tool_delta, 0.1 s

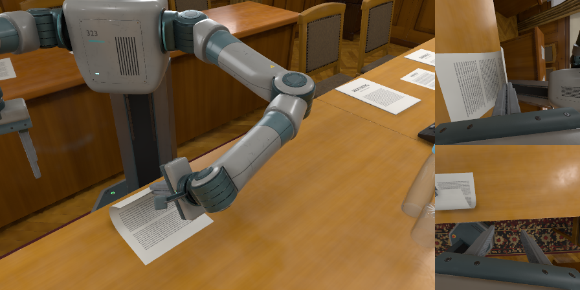R -430 486 576, 0 100 0, -86 0 -51, 72. L -148 585 654, -56 55 62, -37 -84 41, 2. Camera 694, 0 57 82, 100 -1 0

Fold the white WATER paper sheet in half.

R500500500 L500498499499500500498
